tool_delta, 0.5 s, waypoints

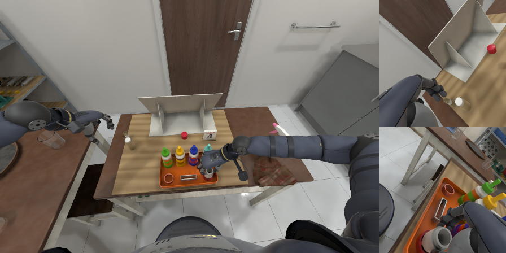R 88 623 247, 1 100 1, -100 1 -5, 32, tips 15 22 124, 23 69 125, 6 67 125, -10 43 56, -22 42 51. L -338 434 324, 0 100 0, -30 0 -95, 60, tips 15 -9 125, 24 -84 126, 6 -84 126, -10 -40 66, -21 -39 59. Base. Camera 703, 0 77 64, 100 0 0

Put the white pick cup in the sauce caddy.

R500500512501500500485t502521494i499490498m500490497r500500500l500500500 L499500500500500500501t500500500i500500500m500500500l500500500 B500500500
